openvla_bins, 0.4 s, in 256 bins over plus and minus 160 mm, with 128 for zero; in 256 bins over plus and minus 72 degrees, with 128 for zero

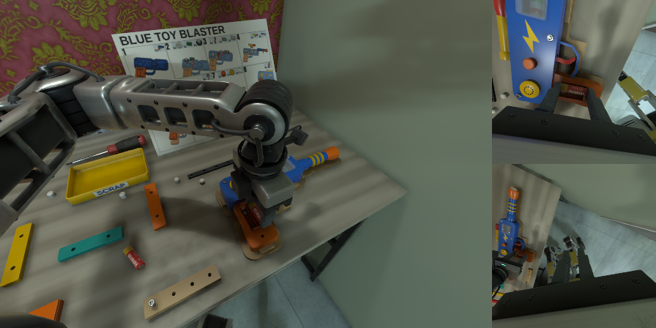R 322 -31 164, 0 71 71, 89 32 -32, 15. L 23 87 385, 0 70 71, 45 63 -63, 48. Base. Head 12 45. Camera 381, 0 -71 -71

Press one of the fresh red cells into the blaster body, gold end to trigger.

128 128 128 128 128 128 36 128 126 126 128 128 128 101 128 128 128 128 128
